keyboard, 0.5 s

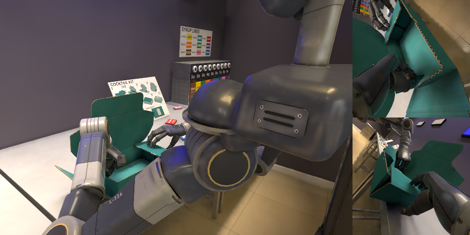R -55 421 853, -59 78 -22, -65 -61 -44, 75, tips 15 5 126, 21 93 126, 4 98 125, -12 94 122, -27 95 107. L -229 437 670, -41 91 8, -49 -14 -86, 0, tips 15 -38 124, 21 -51 126, 4 -50 125, -11 -47 119, -28 -49 110. Base. Camera 1368, 1 31 95, 100 -4 0

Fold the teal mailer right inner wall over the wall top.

R> a8 k4 q8 j5 x5 thumb 0 2 0 index -1 -3 0 middle 0 -4 0 ring 0 -4 0 little 0 -3 1
